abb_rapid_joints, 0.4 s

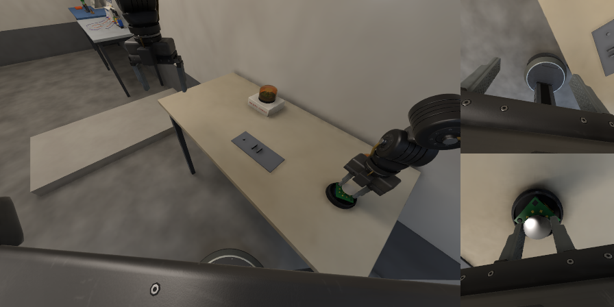R joints 119 58 -127 132 -71 3 -146, 387 -378 62, 0 0 -100, -82 -57 0, 40. L joints 132 19 -122 79 -84 41 140, 571 240 297, 0 0 -100, 0 -100 0, 110. Torso joints 705. Camera 126 5 535, 63 4 -78, 7 -100 0
T_ROB_R: MoveAbsJ [119.0,58.3,-127.3,131.7,-71.2,3.1,-145.8], vmax, fine, tool0;
T_ROB_R: g_MoveTo 40.4;
T_ROB_L: MoveAbsJ [131.8,19.1,-122.1,78.5,-83.8,41.2,140.3], vmax, fine, tool0;
T_ROB_L: g_MoveTo 110.0;
Set_torso [705.1];

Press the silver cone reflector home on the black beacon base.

T_ROB_R: MoveAbsJ [118.2,58.3,-127.4,131.5,-70.9,2.5,-146.0], vmax, fine, tool0;
T_ROB_R: g_MoveTo 1.2;
T_ROB_L: MoveAbsJ [131.7,19.1,-122.1,78.5,-83.7,41.2,140.3], vmax, fine, tool0;
